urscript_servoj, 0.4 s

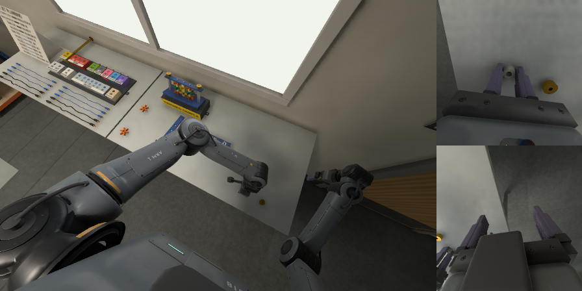R joints 19 5 15 80 -2 -100 -15, 526 -384 101, 0 0 -100, 0 -100 0, 94. L joints 65 -5 -114 75 -63 -19 82, 341 -64 16, 0 0 -100, 100 1 0, 27. Torso joints 543. Base. Head 28 69. Camera 210 26 850, 32 17 -93, 46 -89 0
servoj([0.3324, 0.0900, 0.2684, 1.4042, -0.0268, -1.7479, -0.2564]) # right
rq_move(0) # right
servoj([1.1329, -0.0828, -1.9916, 1.3145, -1.0960, -0.3278, 1.4235]) # left
rq_move(181) # left
set_torso([0.543])
set_base([0.000, 0.000, 0.0000])
set_head([0.4817, 1.1998])

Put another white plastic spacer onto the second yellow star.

rq_move(208) # left
